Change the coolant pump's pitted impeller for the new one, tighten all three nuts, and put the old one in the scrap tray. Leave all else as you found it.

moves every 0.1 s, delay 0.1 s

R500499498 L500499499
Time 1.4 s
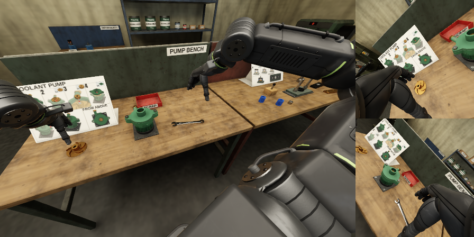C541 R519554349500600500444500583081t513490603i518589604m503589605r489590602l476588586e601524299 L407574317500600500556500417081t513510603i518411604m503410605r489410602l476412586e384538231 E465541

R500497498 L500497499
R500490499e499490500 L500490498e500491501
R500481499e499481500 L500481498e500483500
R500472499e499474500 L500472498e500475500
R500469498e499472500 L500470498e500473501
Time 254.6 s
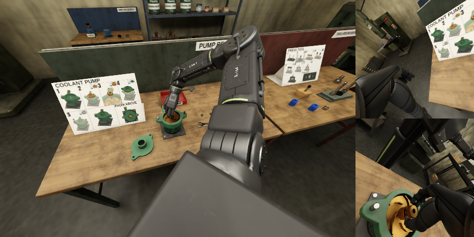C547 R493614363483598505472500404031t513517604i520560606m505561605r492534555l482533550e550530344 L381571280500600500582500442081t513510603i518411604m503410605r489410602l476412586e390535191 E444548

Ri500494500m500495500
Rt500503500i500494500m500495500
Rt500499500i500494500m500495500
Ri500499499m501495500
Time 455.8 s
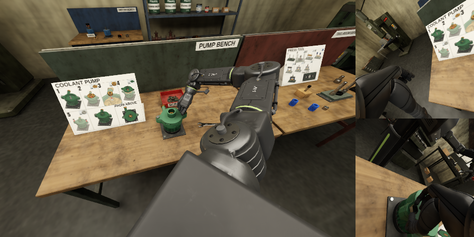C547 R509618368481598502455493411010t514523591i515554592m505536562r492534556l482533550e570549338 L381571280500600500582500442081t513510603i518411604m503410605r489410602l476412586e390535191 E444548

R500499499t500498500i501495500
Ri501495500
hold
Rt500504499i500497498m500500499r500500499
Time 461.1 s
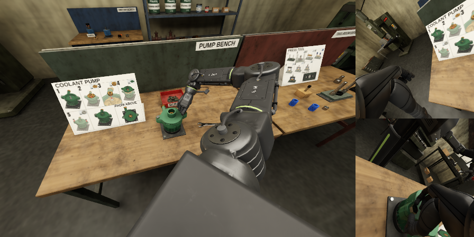C547 R509618368481598502455493411013t514520591i515554592m505536562r492534555l482533550e570549338 L381571280500600500582500442081t513510603i518411604m503410605r489410602l476412586e390535191 E444548

Ri500495500
Rt500501500i500499500
Rt500504499i501498498m500500499r500500499l500500499
Rt500506498i501497497m500500498r500500498l500500498
Rt500505498m500500497r500500497
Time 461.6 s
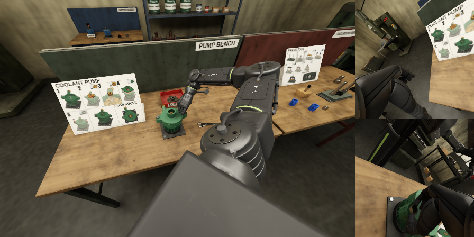C547 R509618369481598502454493412010t514521591i515551592m505536562r492534555l482533550e570549338 L381571280500600500582500442081t513510603i518411604m503410605r489410602l476412586e390535191 E444548

R500500499500501500500t500504498i500495498l500500498
R501499499500514499500t500504499i500494498m500500497r500500498l500500498
R501499499498535497500i501494498r500500498
R501499500496553496500t500502499i501495498m500500497r500500498l501501498
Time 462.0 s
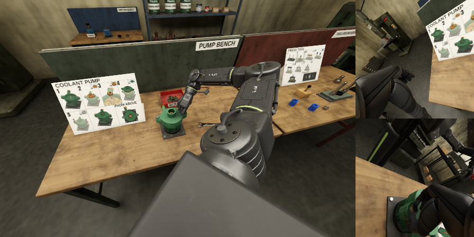C547 R509618368482598502451493413007t514524590i515551591m505536559r492534552l482533548e570549337 L381571280500600500582500442081t513510603i518411604m503410605r489410602l476412586e390535191 E444548

R501499500495562496500t500503498i501494497r500500498l501501498
R501499500494565497500t501504498i501493496m500500497r500500498e524474475
R502499500493567498500t501505498i502492496r500500498l500500498
R502499499493565500500t501506498i502490496m500500498r500501498
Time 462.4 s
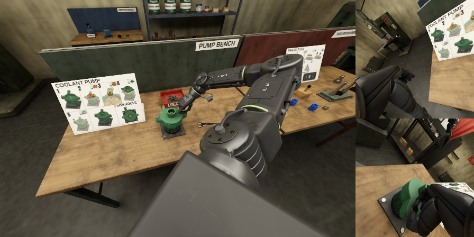C547 R509618369490599507408494461006t514525590i515551591m505536556r492534550l483534545e578541330 L381571280500600500582500442081t513510603i518411604m503410605r489410602l476412586e390535191 E444548

R503498499493563502500t501507497i502490495m500501498
R503498499494560503500i501490495l500501499
R502498498494559504500r500501499
R501498498495560505500e449449515
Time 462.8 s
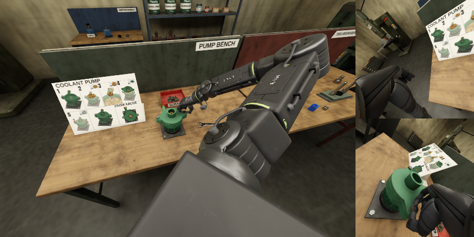C547 R510618370495600504406494535006t514526590i516550592m505537553r492535548l482534544e578527326 L381572280500600500582500442081t513510603i518411604m503410605r489410602l476412586e390535191 E444548

R501498498496562506500
R502499498497564506500e455478516
R503499497498566506500
R502499496498566506500e473505518
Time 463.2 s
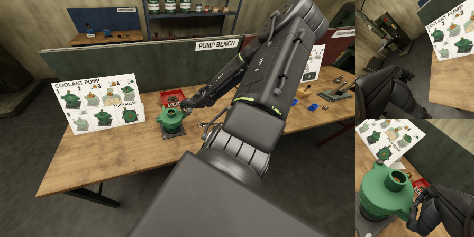C547 R510618370489599503453492588006t514525590i515550592m505537553r492535548l482534543e562514331 L381571280500600500582500442081t513510603i518411604m503410605r489410602l476412586e390535191 E444548

R502499496500567507500e484519520
R502499495500562506500e493529519
R502499495501544504500
R502499496500524502500t503505498i502493496
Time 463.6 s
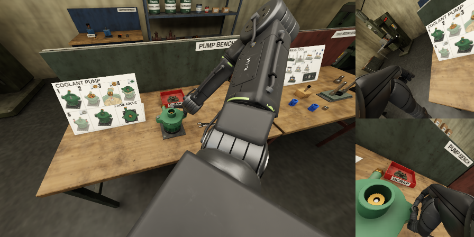C547 R511618370487598511527492596006t512526590i515550592m505537553r492535548l482534543e556517337 L381572280500600500582500442081t513510603i518411604m503410605r489410602l476412586e390535191 E444548

Rt501501500i500497499
R501499497501502500500t500499500i499500500
R501499497501499500500t500498500i499501500
R501499498500493500500t500497500i500502499
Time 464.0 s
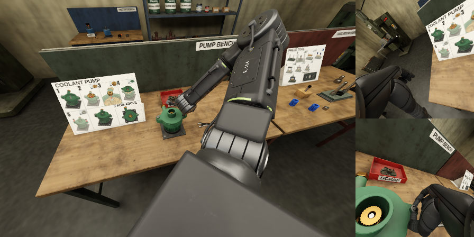C547 R511618369488598514546493589007t511525590i515551593m505537553r492535548l482534543e556521339 L381571280500600500582500442081t513510603i518411604m503410605r489410602l476412586e391535191 E444548

R501499498500475498500t500496500i500502499
R500499499499455496500t500492500i499507499m500500502r500500501l500500501e500474487
R500499499500440494500t501492500m500500505r500498503l500498502
R500499500501434493500i500504499r500499505l500499504
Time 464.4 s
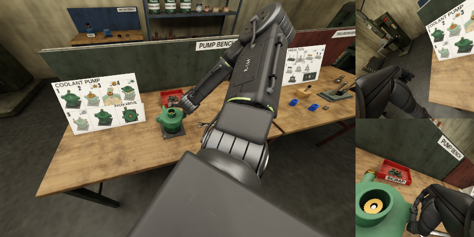C547 R511618370487599509515493599014t512520590i514556592m505537554r492535548l482534544e557515335 L381571280500600500582500442081t513510603i518411604m503410605r489410602l476412586e390535191 E444548

R500499499502433492500t502498500i500501500m500500505
R501499499503433492500t501503500m500500504r500500502l500500502
R502499498504433493500t501504500m500499504r500500502l500500501
R503500498506433494500l500500501
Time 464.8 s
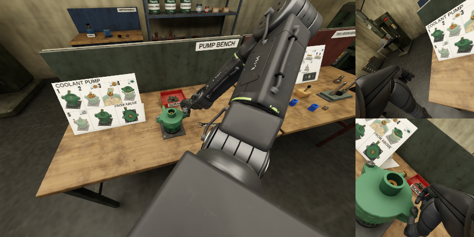C547 R510618370490599503450492586018t514517590i514559592m505537560r492534552l482533547e563514331 L381572280500600500582500442081t513510603i518411604m503410605r489410602l476412586e390535191 E444548

R503501498507433495500l500500501
R501501498508432496500r500500502l501500502e534561495
R499501498508432498500l500500501
R497500498507432500500l500500501
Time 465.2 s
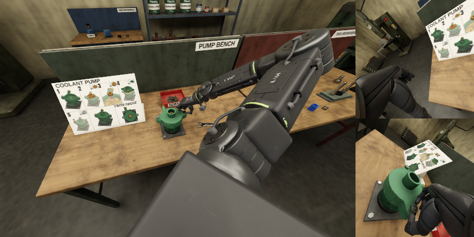C547 R510618370494600505401493516014t514521590i514559592m505536562r492534555l482533549e580534326 L381571280500600500582500442081t513510603i518411604m503410605r489410602l476412586e390535191 E444548

R497499497507432502500
R499498497506432503500
R500498497506432505500
R500498498505438505500
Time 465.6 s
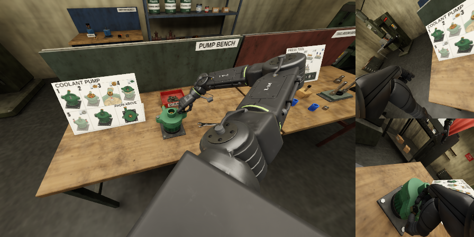C547 R510618369487599506420493441015t514520590i514559592m505536562r492534555l482533550e574544334 L381571280500600500582500442081t513510603i518411604m503410605r489410602l476412586e390535191 E444548

R500499499503457504500
Rt500503500i500496500
R500499499500493500500t501505500i501495500
R501499498500500499500t500502500i501495500
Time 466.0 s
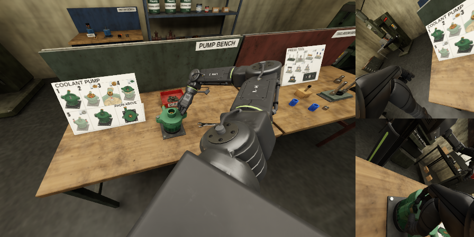C547 R510618368481598502455493411014t514521590i514558592m505536562r492534555l482533550e570549337 L381571280500600500582500442081t513510603i518411604m503410605r489410602l476412586e390535191 E444548

R500499498500502499500t500499500i501494500
R500499499500502500500i501495500
R500499499i500497500
Rt500503499i500497498
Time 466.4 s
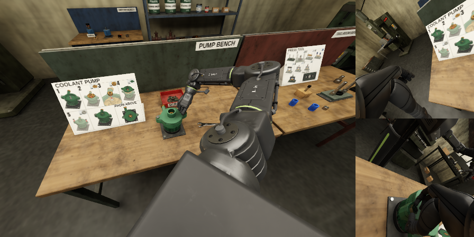C547 R509618369481598502454493411010t514521590i515552593m505536562r492534555l482533550e570549338 L381571280500600500582500442081t513510603i518411604m503410605r489410602l476412586e390535191 E444548

Rt501506498i501494496m500500498r500500497l501500498
Rt501507498m500500497
Rt500503499i500496498
Ri500495498m500500497r500500498l500500498
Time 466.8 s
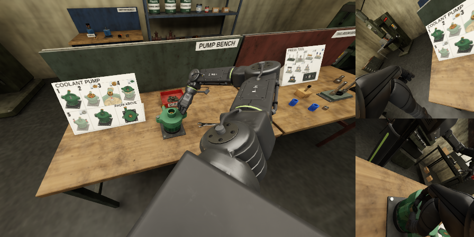C547 R509618369481598502454493412007t514524590i515551592m505536560r492534553l482533548e570549338 L381571280500600500582500442081t513510603i518411604m503410605r489410602l476412586e390535191 E444548

R501499499499514499500i500496498m500500497r500500498
R500499499498535497500t500501499i501496498r500500498l500500498
R501500499496553496500m500500497r499500498l500500498e524479480
R501500499495562496500t500502499i501495497r499500498
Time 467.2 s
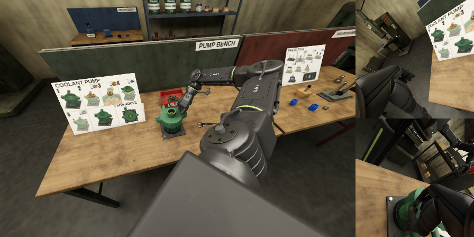C547 R509618369484599505435493424007t514525590i515551592m505536557r492534551l482533546e574545334 L381571280500600500582500442081t513510603i518411604m503410605r489410602l476412586e390535191 E444548

R502499500494566497500t500503499i501494497m500500498r500500498l500501498
R502499499493567498500t500504498i501493497m500501498r500501498
R502499499493567500500t501505498i502492496
R503499499493567502500t501506497i502491495l500501499
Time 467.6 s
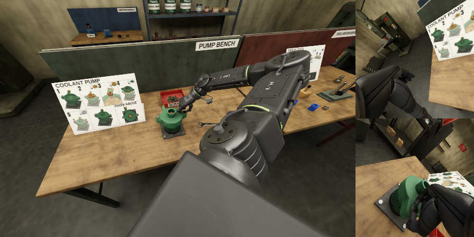C547 R510618370493600506402494480007t514525590i515552591m505537554r492534549l482534544e579538328 L381572280500600500582500442081t513510603i518411604m503410605r489410602l476412586e390535191 E444548

R502498498493565504500m500501499r500501499
R502498497494563505500
R501498497495562506500r500501499e445451516
R501498497496563506500
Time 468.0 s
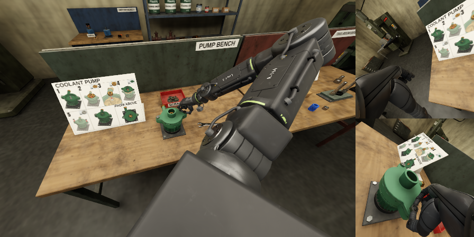C547 R510618370493600503416493554007t514526590i516552591m505538553r492535547l482535543e573521327 L381572280500600500582500442081t513510603i518411604m503410605r489410602l476412586e390535191 E444548

R501498497496565506500
R502499497497566506500t503509496i501489495e463494517
R502499496499566507500
R502500495500566507500e496530519
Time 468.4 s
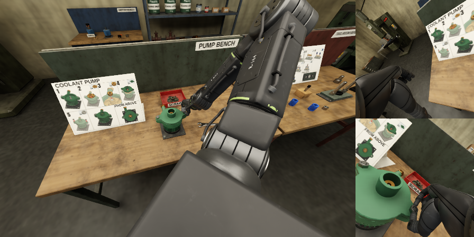C547 R510618370488599505476492597007t511525591i515551591m505538553r492536547l482535543e557512333 L381571280500600500582500442081t513510603i518411604m503410605r489410602l476412586e390535191 E444548

R502500494500557506500e508538517
R502500495500538503500t507510495e507532513
Rt504505498i501494498
Rt501500500i500500501
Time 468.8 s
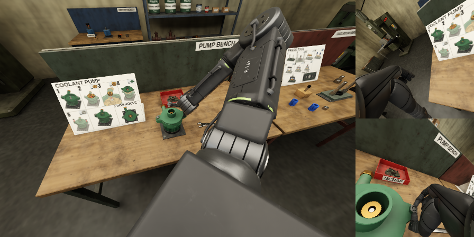C547 R511618369488598513541493591006t510526590i515550592m505538553r492536547l482535543e557521338 L381571280500600500582500442081t513510603i518411604m503410605r489410602l476412586e390535191 E444548

R499500497500501501500t500498500i500502500
R499500498500499501500t500497501i500502500
R500499498500488500500t500495500i500502499
R499499499500468498500t500494501i499503500
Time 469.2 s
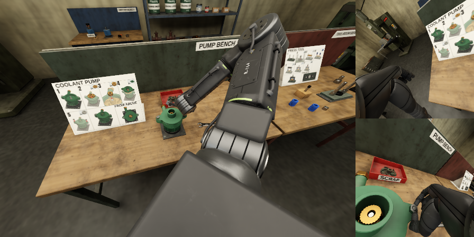C547 R511618369489598514545493589006t509526590i515552592m505538553r492536547l482535543e557522338 L381572280500600500582500442081t513510603i518411604m503410605r489410602l476412586e390535191 E444548

R499499500500450496500t502491501i499507499m500499503r500499502l500500501e499471485
R500499499500438494500t504491501i499505500m500500505r500498505l500498504
R501499498501434493500t506492500m500500505r500500504l500499503
R501499497502433492500t506495500m500500505r500500502l501498503
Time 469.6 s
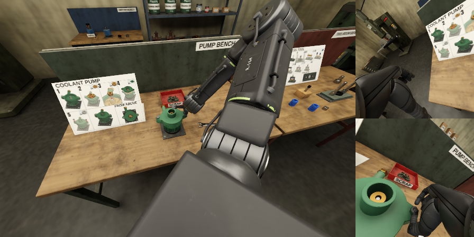C547 R510618370487599508500492600015t510520590i514557592m505538555r492535549l482534544e557515335 L381572280500600500582500442081t513510603i518411604m503410605r489410602l476412586e390535191 E444548

R501500498504433492500t503500500m500499504r500500502l501499503
R502500498505432493500t500504500m500499504
R503501498506432494500t499505500
R502501498507433495500r500500502l500500501e545559489
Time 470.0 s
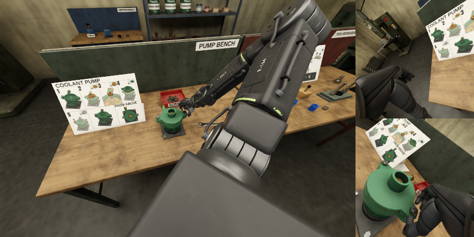C547 R510618370492600503423492563017t515518591i514558592m505537561r492534553l482532548e574521327 L381572280500600500582500442081t513510603i518411604m503410605r489410602l476412586e390535191 E444548

R500501498507433497500l500500501
R498500498507432499500r500500502
R497499497507432501500l500500501
R498498497507432502500
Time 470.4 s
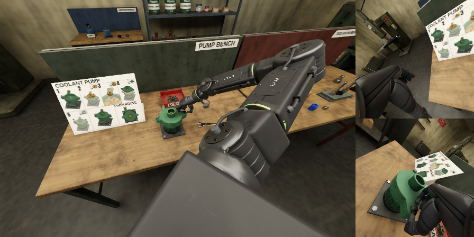C547 R510618370493600505400493500014t514520591i514558592m505537562r492534554l482532549e580535327 L381571280500600500582500442081t513510603i518411604m503410605r489410602l476412586e390535191 E444548

R499498497507432504500
R500498498506432505500
R500499498504442505500
R500499498502464503500
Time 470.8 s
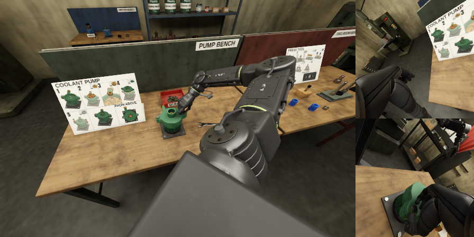C547 R509618369485599506430493429015t514520591i514558592m505537562r492534555l482532550e574545334 L381571280500600500582500442081t513510603i518411604m503410605r489410602l476412586e390535191 E444548

Rt500505500i501495500
R501499497500496500500
Rt500502500i501495500
R501500498500502499500t500498500i501495500
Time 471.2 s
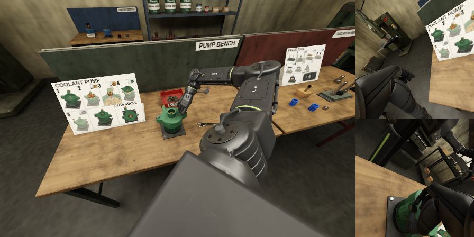C547 R509618368481598502455493411010t514523591i515555592m505537562r492534555l482532550e570549338 L381571280500600500582500442081t513510603i518411604m503410605r489410602l476412586e390535191 E444548

Ri500495500
Ri500495500
Rt500501500i500498499
Rt500506498i501495497m500500498r500500499l500501499
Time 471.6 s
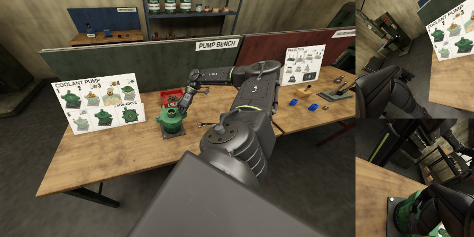C547 R510618368482598502454493412009t514522591i515550592m505537562r492534555l482532550e570548338 L381571280500600500582500442081t513510603i518411604m503410605r489410602l476412586e390535191 E444548

Rt501510497i502492495m500500497r500500497l501500498
Rt501510496i502491494
R500499499500502500500t501510496i502489494m500500497l501500498
R500499499499519499500i501490495r500500498l501500498
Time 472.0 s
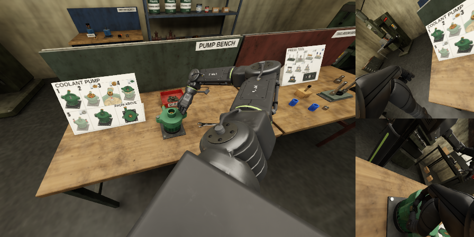C547 R510618368482598502454493412007t514524590i516550592m505537559r492534553l483533548e570548338 L381571280500600500582500442081t513510603i518411604m503410605r489410602l476412586e390535191 E444548

R500500499498539497500t501509496m500500497r500500498
R500500500496554496500r500500498l500500498
R501500500494561496500t502508496m500500497r500500498l500500498e524476477
R501500500493563498500t502508497i502491496r500500498
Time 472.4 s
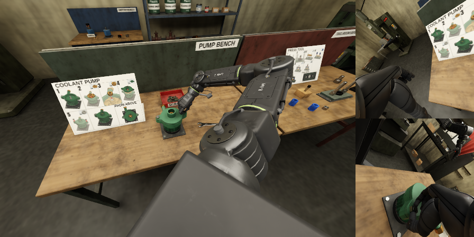C547 R509618369488599506420494440006t513525590i515550592m505537556r492534551l483533546e574544334 L381571280500600500582500442081t513510603i518411604m503410605r489410602l476412586e390535191 E444548

R502500500493564499500m500500498r500500498l500501498
R502500499493564500500
R503500499493564501500
R503499499494564503500t502507497m500501499r499501499l500501499
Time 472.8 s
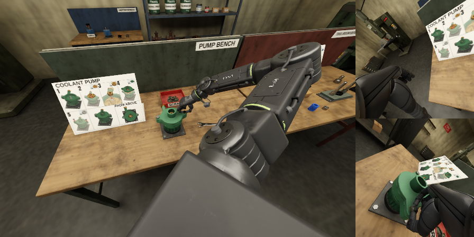C547 R510618370494600505401494511006t513525590i516550592m505537554r492534548l482534544e580534327 L381571280500600500582500442081t513510603i518411604m503410605r489410602l476412586e390535191 E444548

R502499498494564505500
R501499498495563506500
R501500497495563506500i501490494r500501499l500501500
R502500497496564506500e457482518
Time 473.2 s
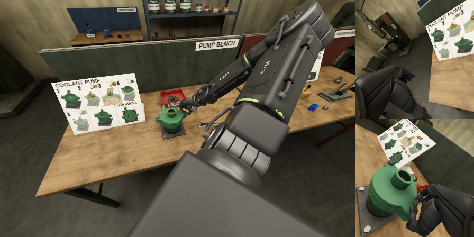C547 R510618370491600503435492575006t514525591i516550592m505538553r491535548l482534543e569517329 L381571280500600500582500442081t513510603i518411604m503410605r489410602l476412586e390535191 E444548

R503500496497562505500
R503500496499546503500
R502501496499526501500t502506497i501493496
R502501496500510501500t501502499i501497499l499500500
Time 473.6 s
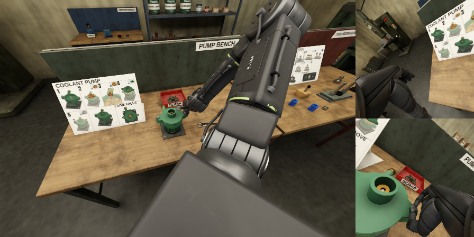C547 R511618370488599507493493599007t514525591i515550592m505538553r492536547l482535543e558513334 L381572280500600500582500442081t513510603i518411604m503410605r489410602l476412586e391535191 E444548

R501500497500502501500t500499500i500501500
R501500497500499500500t499498500i500501500
R500500498500496500500t499496501i500502500
R499499499501479498500t499496501i500502500e503495495
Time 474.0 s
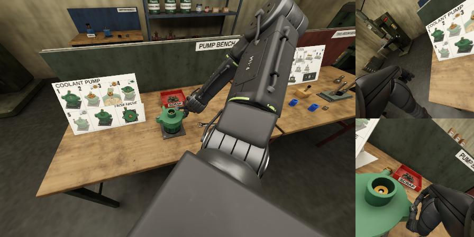C547 R511618369488599507497493600008t514524590i515551592m505538553r492536547l481535543e557514334 L381572280500600500582500442081t513510603i518411604m503410605r489410602l476412586e390535191 E444548

R498499500501458497500t499493501i499506500m500500501r500499501l501500501
R499499500502442495500t500493501i499507499m500499504r500499504l500500501
R500499499503435494500t500494500i499505499m500498506r500499503l501499503
R502500499505434494500m500499506r500499506l501498505
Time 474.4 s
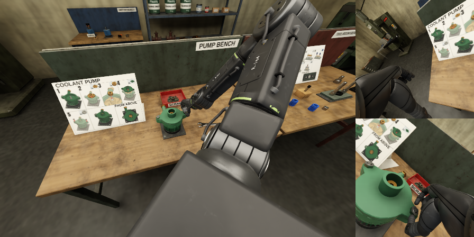C547 R510618370489599503452492587017t513518591i514558592m505537555r492535549l481535544e561513332 L381572280500600500582500442081t513510603i518411604m503410605r489410602l476412586e391535191 E444548

R502501499505436494500t501501500m500500505
R502501499505452496500t501504500l500500502
R500501498503472498500m500500502r500500502l500500501
R499500498l500500501
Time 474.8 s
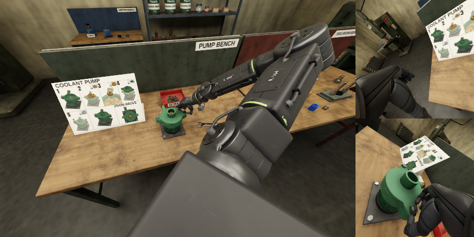C547 R510618370493600503407493536016t514519591i514559592m505536562r492534554l482534548e578528326 L381571280500600500582500442081t513510603i518411604m503410605r489410602l476412586e390535191 E444548

R499499498
Rt500501500r500500501
hold
R501499499500502500500t500502499
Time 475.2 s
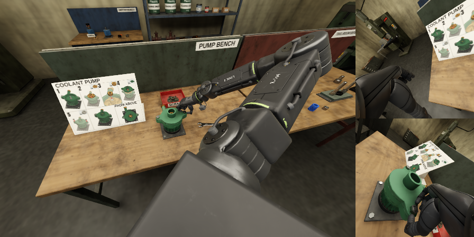C547 R510618370493600503406493533016t514519591i514559592m505536562r492534555l482533549e579529326 L381572280500600500582500442081t513510603i518411604m503410605r489410602l476412586e390535191 E444548

R501499499500505500500
R501499499500507500500t500500499i500496500l501499501
R501499499500506500500t500499500i500495500
R501499499500504500500
